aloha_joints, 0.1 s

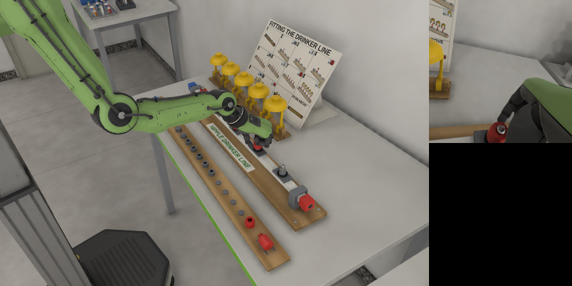R joints 10 19 69 -44 49, 539 -350 101, 14 15 -98, 74 -68 0, 19, tips 15 23 124, 15 71 126, 6 43 74, -10 40 66. Torso joints 937. Base. Camera -48 -939 786, 45 63 -63, 78 -62 -7
[0.171, 0.323, 1.201, -0.775, 0.855, 0.20, 0.015, 0.023, 0.124, 0.015, 0.071, 0.126, 0.006, 0.043, 0.074, -0.010, 0.040, 0.066, 0.937, 0.000, 0.000, 0.000]

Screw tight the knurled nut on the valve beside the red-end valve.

[0.201, 0.316, 1.186, -0.816, 0.683, 0.20, 0.015, 0.023, 0.124, 0.015, 0.070, 0.125, 0.006, 0.043, 0.074, -0.010, 0.040, 0.066, 0.937, 0.000, 0.000, 0.000]
